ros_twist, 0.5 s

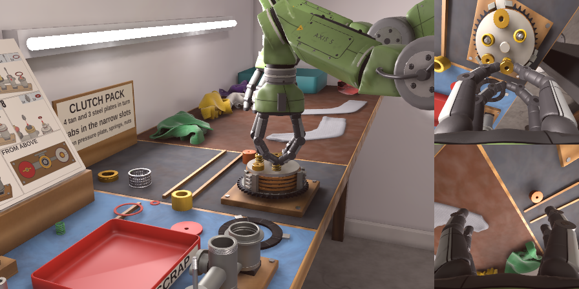R 416 -336 142, 0 0 -100, 63 78 0, 126, tips 18 -74 147, 18 74 146, -18 74 146, -18 -74 147. L 356 -11 104, 0 0 -100, -97 -23 0, 17, tips 18 17 146, 18 -17 146, -18 -6 143, -18 5 143. Base. Camera 248 833 391, 25 -92 -29, -96 -26 -1

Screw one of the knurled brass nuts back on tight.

right_twist: {linear: {x: 0.000, y: 0.000, z: 0.000}, angular: {x: 0.00, y: 0.00, z: 0.00}}
right_gripper: {position: 0.126}
right_thumb: {thumb_x: 0.000, thumb_y: 0.000, thumb_z: 0.000}
right_index: {index_x: 0.000, index_y: 0.000, index_z: 0.000}
right_middle: {middle_x: 0.000, middle_y: 0.000, middle_z: 0.000}
right_ring: {ring_x: 0.000, ring_y: 0.000, ring_z: 0.000}
left_twist: {linear: {x: 0.032, y: -0.013, z: 0.000}, angular: {x: 0.01, y: 0.01, z: -2.06}}
left_gripper: {position: 0.003}
left_thumb: {thumb_x: -0.002, thumb_y: 0.006, thumb_z: 0.003}
left_index: {index_x: 0.000, index_y: -0.010, index_z: 0.004}
left_middle: {middle_x: 0.000, middle_y: -0.008, middle_z: 0.004}
left_ring: {ring_x: 0.000, ring_y: 0.008, ring_z: 0.004}
cmd_vel: {linear: {x: 0.000, y: 0.000}, angular: {z: 0.000}}
